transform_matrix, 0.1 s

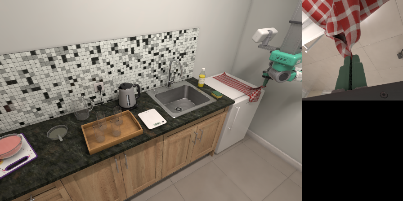R 164 -230 980, -15 37 -92, -32 -90 -31, 2. Base. Camera -566 1566 1837, 72 -41 -57, -50 -87 -1
matrix: 0.937 -0.318 -0.145 0.164 -0.246 -0.895 0.371 -0.230 -0.248 -0.312 -0.917 0.980; gripper: 0.002
base: 0.000 0.000 0.000

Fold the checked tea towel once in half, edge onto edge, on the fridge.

matrix: 0.973 -0.205 -0.105 0.145 -0.140 -0.888 0.439 -0.257 -0.183 -0.412 -0.892 0.946
